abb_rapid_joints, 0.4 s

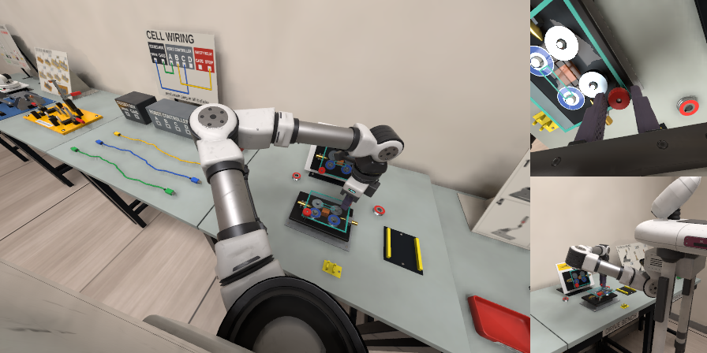R joints -43 109 89 120 73 82 -139, 636 -131 89, 0 0 -100, 89 -45 0, 31. Torso joints 576. Base. Camera 247 24 548, 66 20 -72, 29 -96 0
MoveAbsJ [-43.1,108.5,88.6,119.5,73.2,82.1,-138.9], vmax, fine, tool0;
g_MoveTo 30.7;
Set_torso [576.0];
Set_base [0.0,0.0,0.0];

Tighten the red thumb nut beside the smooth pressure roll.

MoveAbsJ [-43.0,109.0,88.9,119.5,73.0,81.7,-142.2], vmax, fine, tool0;
g_MoveTo 0.0;
Set_base [-0.1,0.0,0.0];
